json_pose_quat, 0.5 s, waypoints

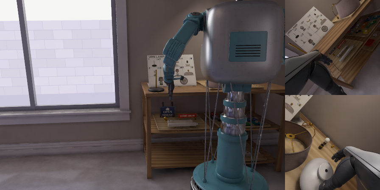R 585 -212 907, 0 0 -100, 98 17 0, 84, tips 15 -2 125, 21 96 126, 4 97 126. L 179 374 748, 0 0 -100, -100 0 0, 96, tips 15 12 123, 21 -106 124, 4 -106 125. Base. Camera -1326 381 1097, 97 12 -22, 12 -99 -2
{"right": {"position": [0.585, -0.212, 0.907], "rotation": [0.001, -0.643, -0.766, -0.001], "gripper": 0.084, "thumb": [0.015, -0.002, 0.125], "index": [0.021, 0.096, 0.126], "middle": [0.004, 0.097, 0.126]}, "left": {"position": [0.179, 0.374, 0.748], "rotation": [0.000, -0.707, 0.707, 0.000], "gripper": 0.096, "thumb": [0.015, 0.012, 0.123], "index": [0.021, -0.106, 0.124], "middle": [0.004, -0.106, 0.125]}, "base": [0.000, 0.000, 0.000]}

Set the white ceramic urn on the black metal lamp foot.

{"right": {"position": [0.588, -0.212, 0.878], "rotation": [-0.001, -0.643, -0.766, 0.003], "thumb": [0.015, -0.003, 0.125]}}
